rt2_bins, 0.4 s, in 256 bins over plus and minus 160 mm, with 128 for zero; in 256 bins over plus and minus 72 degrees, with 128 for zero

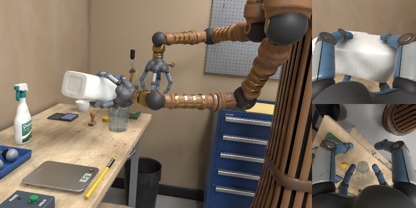R 576 -332 1111, 0 0 -100, 3 100 0, 90, tips 0 -55 179, 55 0 179, 0 55 179, -55 0 178. L 786 -27 1155, 96 -29 4, -27 -79 55, 139, tips 0 76 179, 67 13 178, -17 -83 179, -84 -20 178. Camera 344 1256 1432, 13 -96 -24, -98 -16 8

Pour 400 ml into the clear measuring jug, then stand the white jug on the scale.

0 128 128 128 128 128 128 137 128 128 128 128 128 128 128 128 128 128 128 128 128 128 130 129 127 128 93 128 128 128 128 128 128 128 128 128 128 128 128
